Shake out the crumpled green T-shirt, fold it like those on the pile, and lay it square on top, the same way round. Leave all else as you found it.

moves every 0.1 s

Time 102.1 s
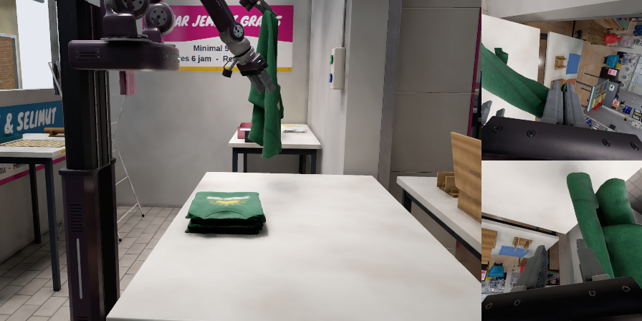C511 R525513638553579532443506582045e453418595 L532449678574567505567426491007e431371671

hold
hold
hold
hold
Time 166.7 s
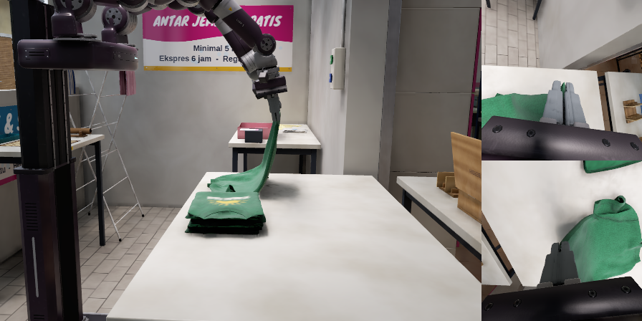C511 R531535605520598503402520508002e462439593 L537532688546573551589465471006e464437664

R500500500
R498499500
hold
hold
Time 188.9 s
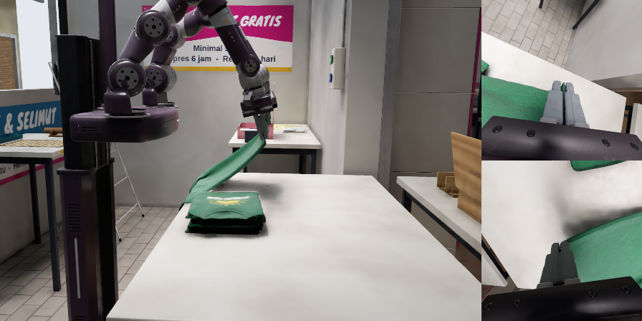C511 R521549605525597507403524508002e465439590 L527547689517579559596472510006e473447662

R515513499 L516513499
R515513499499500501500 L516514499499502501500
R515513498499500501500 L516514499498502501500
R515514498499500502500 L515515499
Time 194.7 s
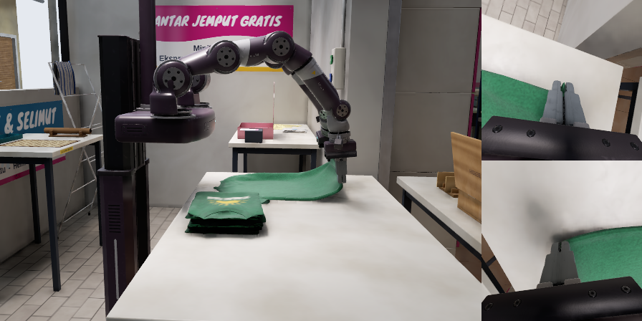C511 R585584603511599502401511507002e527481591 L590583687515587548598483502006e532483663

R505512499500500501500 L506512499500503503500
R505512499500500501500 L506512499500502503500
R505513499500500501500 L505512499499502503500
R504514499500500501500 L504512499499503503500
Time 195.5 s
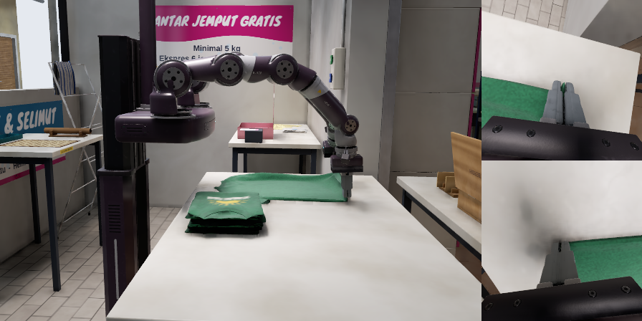C511 R589596602507600502400507507002e530497591 L595594686509589545600492495006e536497664

R501508500 L501507500500502502500
R500503499
R499501499
L499498499500500500500
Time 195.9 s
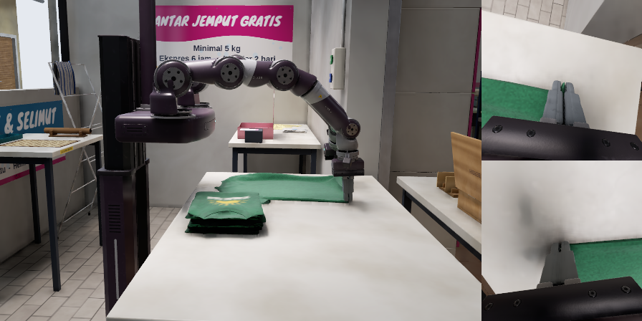C511 R590598602507600502400507507002e531500591 L595596686508589545600494493006e537500664

L499499499
hold
hold
hold
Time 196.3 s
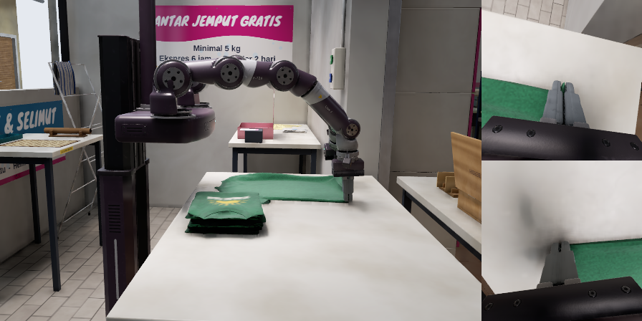C511 R590599602507600502400507507002e531500591 L596596686508589545600494493006e537501664

R503498499499500497518 L504497500500500497514
R508496499499500494538 L509496499500500494534
R512496499499500492500 L512495499500500492500
R514495498499500491500 L513495499499500491500
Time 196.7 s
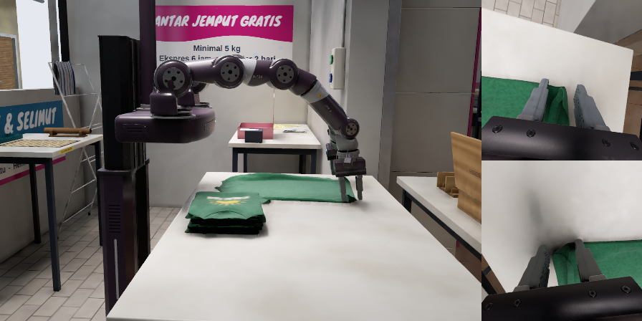C511 R594598602515599500401515507040e530499591 L600595686516588544599486493040e536500664

R516495499500500489500 L516494498499500489500
R518494499500500488500 L518494498499500488500
R519494498499500488500 L519493498499501488500
R518490498499500488500 L518490498499500488500
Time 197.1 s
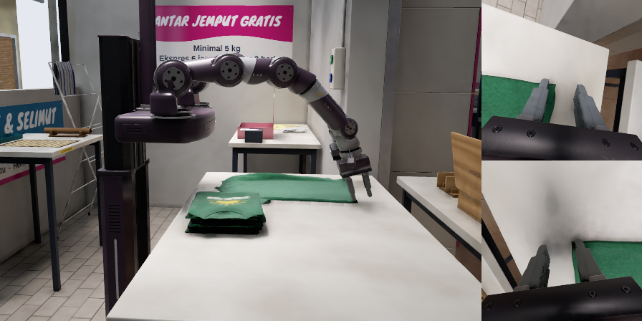C511 R602596601531595500405531506040e530498591 L608593686530585543595470493040e536500664

R512482499499500490500 L511482499500500489500
R506473500499500491500 L505473499500500491500
R497463500500500494500 L496462500500500494500
R490456500500500497500 L490456500500500497500
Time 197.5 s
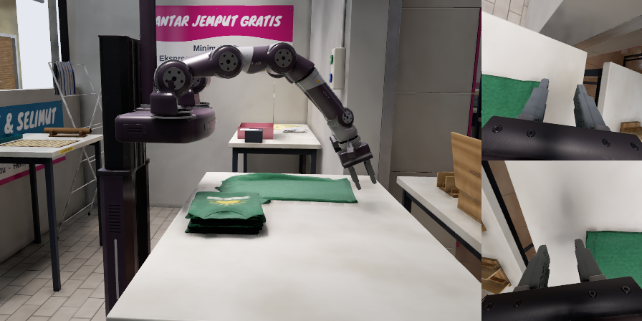C511 R604583601541591499409541506040e529488592 L609581685539581543591459494040e534491664

R487456500 L487456501
R488463500 L487463501
R492479500500500500500 L491478501
hold
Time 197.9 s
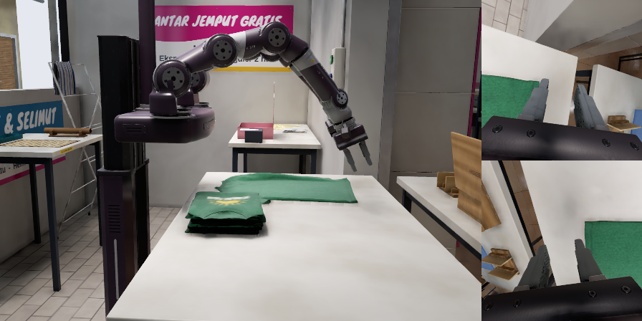C511 R600571602543590499410543506040e524473591 L605568686540581543591459494040e529476665

R499499500
hold
L497499499
R497499496499498501500 L493498494498498501500
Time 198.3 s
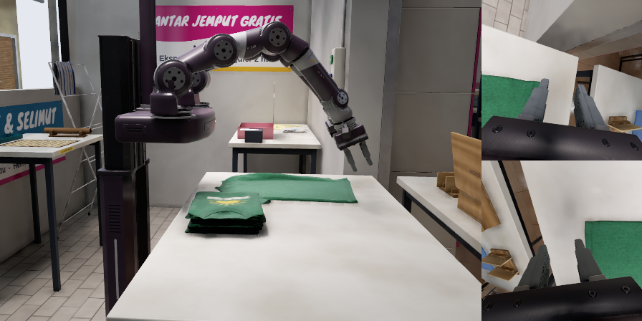C511 R600571602542591499410542506040e524473591 L606569686539581543591459494040e529476665

R497499492497496502500 L488498487496496501500
R497499487496493503500 L483499480494494502500
R496498483495491504500 L478499474493492503500
R496498481495491505500 L476499472492492504500
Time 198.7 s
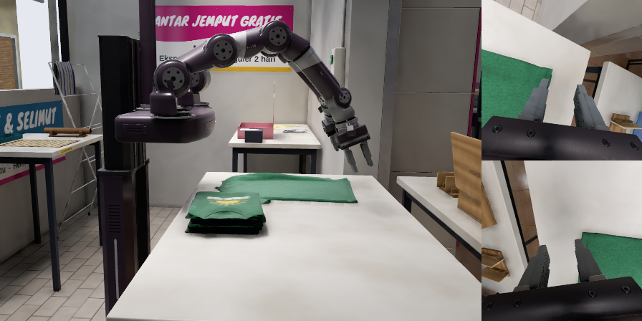C511 R599571596538593498408537493040e524473589 L598569677533586539592462506040e527473661

R496498481495491505500 L475499471492492504500
R496498481495491505500 L475499472492491504500
R496497481495491504500 L475498471492491504500
R496498481495491504500 L475499471491491504500
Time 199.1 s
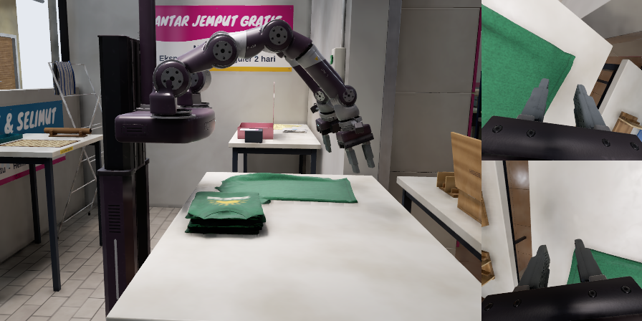C511 R598570588532595496407530478040e525472585 L588568665524591533592468522040e524468657

R496498481495490505500 L475499471491491504500
R496498482494490505500 L475499471491491504500
R497498482494491504500 L475498471492491504500
R497498481495491504500 L475498471491491505500
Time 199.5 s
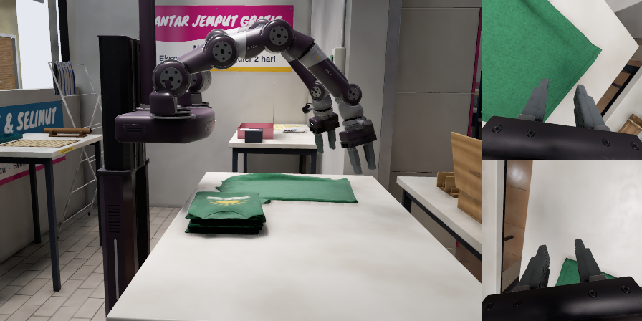C511 R597570580526596492410521463040e526473582 L578568653515596524590476537040e521464653

R496498481495491505500 L476498471491491504500
R496498481494491505500 L475499471491491504500
R496497482494491504500 L475498471492491504500
R496497482495491504500 L476498471492492504500
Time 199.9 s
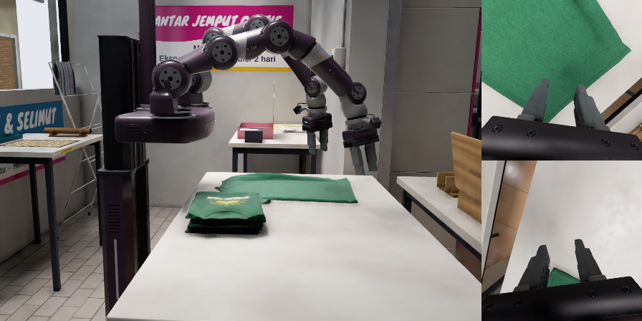C511 R595569572521597488414512450040e526474578 L568567641508599515585486551040e517461649

R496497481495490504500 L475498471491491504500
R496498481495490505500 L475498471491491505500
R497498482494491505500 L476498472491491504500
R497498485495493503500 L481498477493493503500
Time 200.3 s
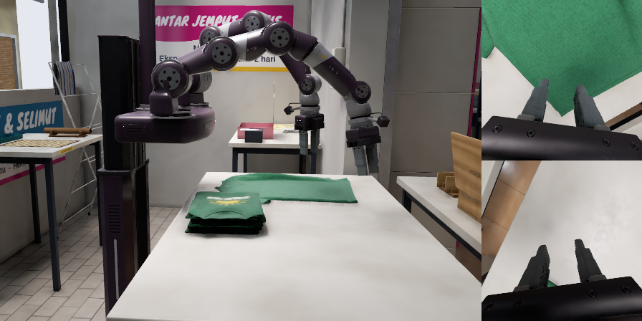C511 R594569564516597483422502438040e527475575 L559567629502600504578496562040e514458646

R497498490497495502500 L486499483494495503500
R498498495 L492499491
R499499499499499501500
L499499500
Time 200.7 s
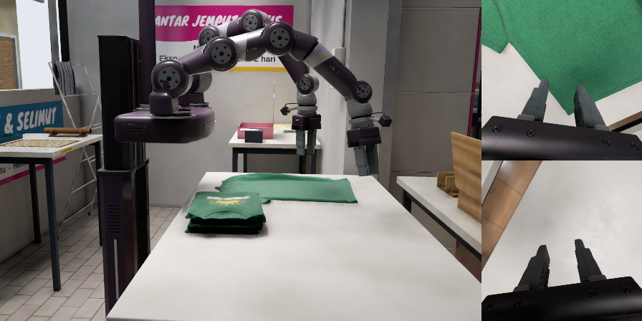C511 R594569562515597481424499435040e527475574 L556567626500600500576500565040e513457645

hold
hold
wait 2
R498498501
hold
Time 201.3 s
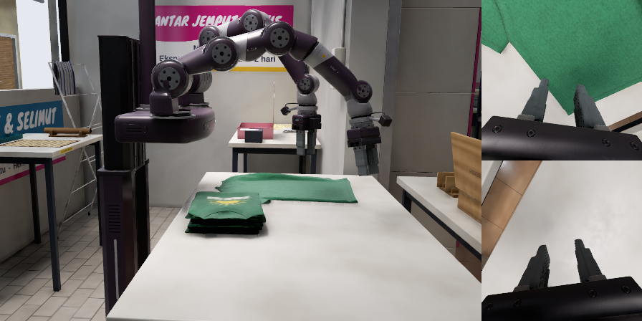C511 R594569562515597481424499435040e527475575 L556567626500600500576500565040e513457645

hold
hold
B500500503
B500500510
B500499521
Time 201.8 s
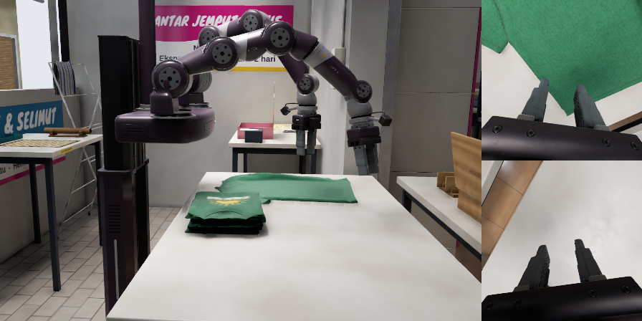C511 R594569563515597481424499435040e527475576 L556567626500600500576500565040e513457646

R499499501 B499499533
B499499544
B499499553
B498498562
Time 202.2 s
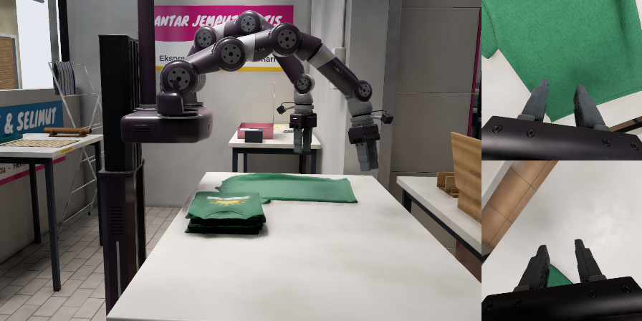C511 R600569583517597484433499426040e532475586 L555567640500600500567500574040e509457654

B498498569
B498498574
B498498578
B498497581
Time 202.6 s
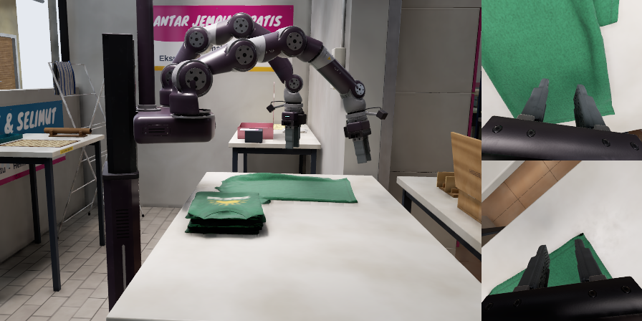C511 R604569617520597488450499413040e537475606 L548567664500600500550500587040e500457667

B498497581
B498498581
B499498576
B499498572
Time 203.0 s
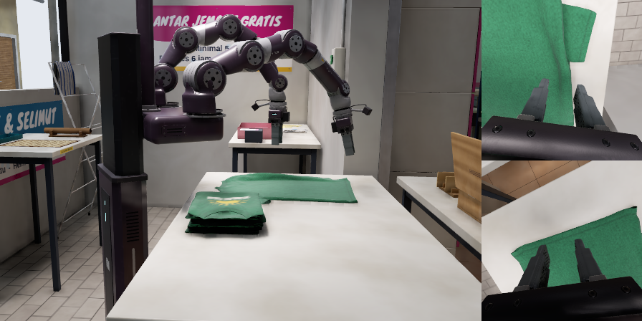C511 R601569654523597492472499404040e538475627 L535567686500600500529500596040e488457679

B498498567
B498498558
B499498549
B499499539
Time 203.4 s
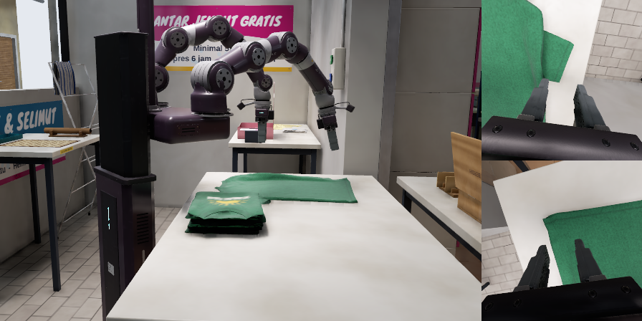C511 R592568681524597496489499401040e535475644 L522567701500600500511500599040e477457686

B499500528
B500500516
hold
hold
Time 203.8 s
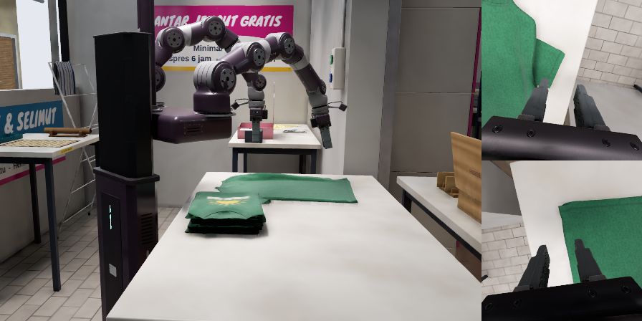C511 R589569689524597498494499400040e534475649 L517567706500600500506500600040e473457688

hold
hold
hold
hold
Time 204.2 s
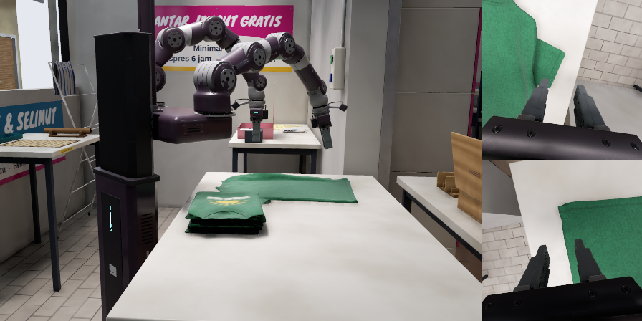C511 R589569689524597498494499400040e534475649 L517567705500600500506500600040e473457687

R500504499 L499505499500501500500
R501511498499500500503 L498512499499503500503
R503518498499500501500 L497519499498504500500
R504523498499500501500 L497525499498505500503
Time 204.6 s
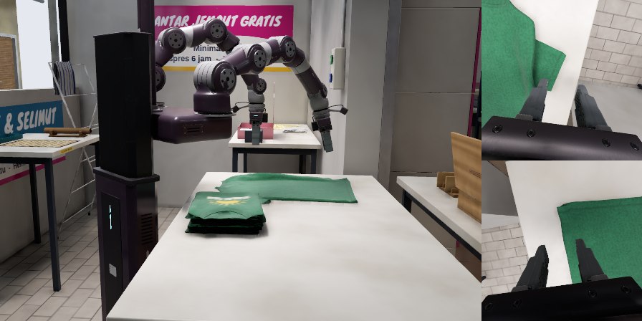C511 R590573688523597497494498400043e535479650 L517571705500600498509502600043e475460689

R505525497499501501500 L497528498498506500500
R504524497498501500503 L497528498498506500500
R504524497498500500500 L497527498498506500500
R504525497499500500500 L497527498498506500504
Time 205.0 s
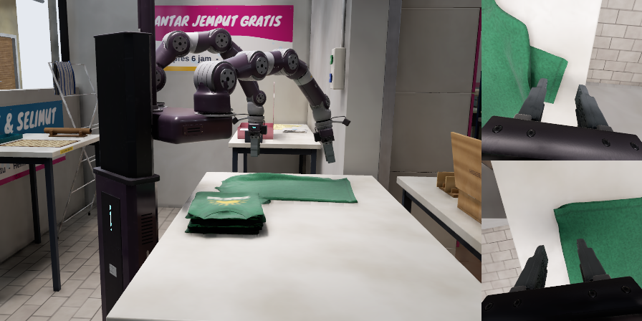C511 R592584688522597494494495400046e538490651 L516584705498600495518505598045e479469691

R504525497499500501500 L497527498498506500500
R504524497499500501503 L497526498498506500500
R503520498499500500500 L497522498498505500500
R502514498 L497515499
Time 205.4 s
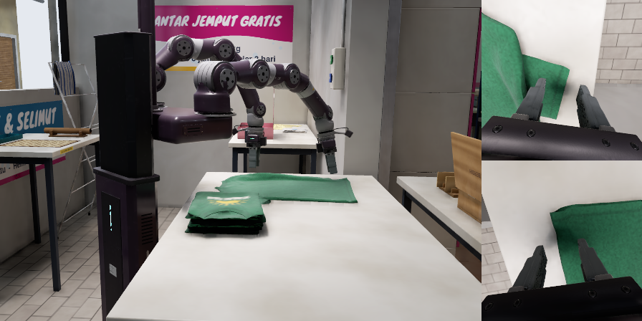C511 R594594686520598492493493400049e539501651 L515595704497600492526509596049e482478693

R500506499 L498507500500501499500
R499501499500500500500 L499501500500501499500
hold
hold
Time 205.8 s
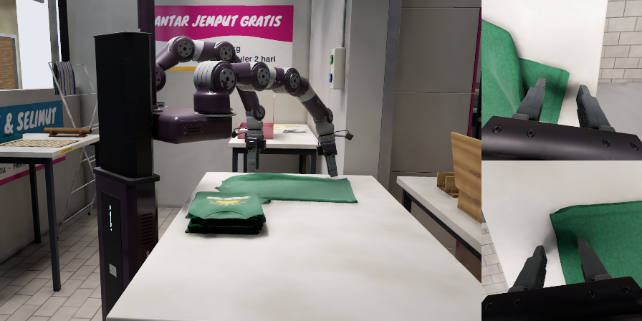C511 R595596686520598492493493400049e539504651 L515597704498600492528509596049e482479694

hold
R499500499 L499500500
R499501499 L499501499
R499502499 L499502499
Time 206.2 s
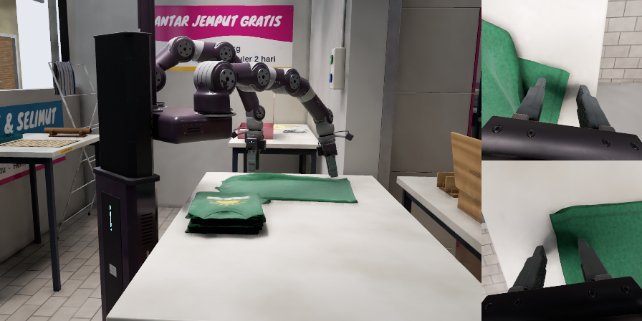C511 R595597686520598492493493400049e540505651 L515597704498600492528509596049e482480694

R499502499 L499502499
R499502499 L499502500
R500501499
R500501499 L499501500
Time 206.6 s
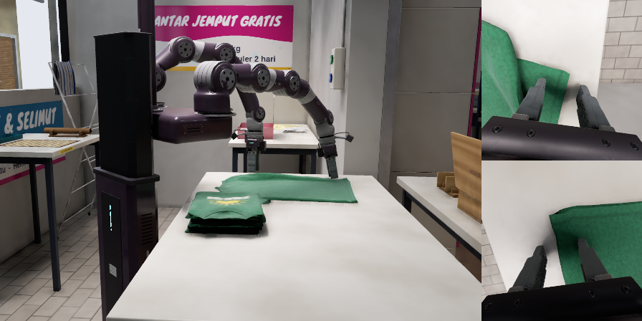C511 R595598686520598492493493400049e540506650 L515598704498600492528509596049e482481694

R499501499 L499502499
R499502499 L499502499
R499502499 L499501499
R499502499 L499501500
